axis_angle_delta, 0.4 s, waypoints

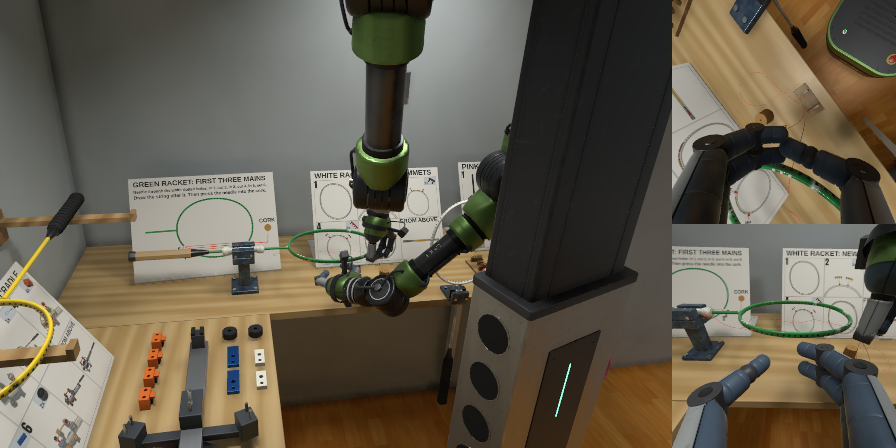R 417 99 910, 92 -30 -24, -28 -95 10, 29, tips 0 -24 145, 12 22 146, -12 22 146. L 452 -66 899, 15 -30 -94, -42 84 -34, 0, tips 0 5 128, 12 -5 130, -12 -4 130. Base. Camera -555 660 1561, 79 -45 -42, -49 -87 3

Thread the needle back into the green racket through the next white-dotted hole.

right position: 0.0 0.0 0.0; gripper: 2.9; thumb: 0.0 0.0 0.0; index: 0.0 0.0 0.0; middle: 0.0 0.0 0.0
left position: 0.1 0.0 0.0; thumb: 0.0 -0.2 -0.1; index: 0.0 0.2 -0.2; middle: 0.0 0.2 -0.1
base: 0.0 0.0 0.0
